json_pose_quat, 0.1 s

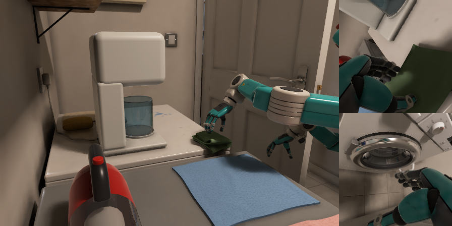R 261 -144 752, -7 0 -100, 100 0 -7, 63, tips 10 -8 81, 14 69 82, 3 70 83, -8 70 80, -19 69 68. L 468 76 901, 2 2 -100, -78 -63 -3, 36, tips 10 -8 82, 14 -54 83, 2 -54 83, -8 -54 80, -19 -56 72. Camera 293 816 1169, 40 -88 -27, -91 -41 0
{"right": {"position": [0.261, -0.144, 0.752], "rotation": [0.025, -0.706, -0.707, 0.025], "gripper": 0.063, "thumb": [0.010, -0.008, 0.081], "index": [0.014, 0.069, 0.082], "middle": [0.003, 0.070, 0.083], "ring": [-0.008, 0.070, 0.080], "little": [-0.019, 0.069, 0.068]}, "left": {"position": [0.468, 0.076, 0.901], "rotation": [0.014, -0.902, 0.432, -0.004], "gripper": 0.036, "thumb": [0.010, -0.008, 0.082], "index": [0.014, -0.054, 0.083], "middle": [0.002, -0.054, 0.083], "ring": [-0.008, -0.054, 0.080], "little": [-0.019, -0.056, 0.072]}}

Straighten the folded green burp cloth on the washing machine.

{"left": {"position": [0.468, 0.073, 0.891], "rotation": [0.008, -0.876, 0.483, -0.005], "thumb": [0.010, -0.007, 0.082], "index": [0.014, -0.055, 0.083], "middle": [0.003, -0.055, 0.082], "ring": [-0.008, -0.055, 0.081]}}
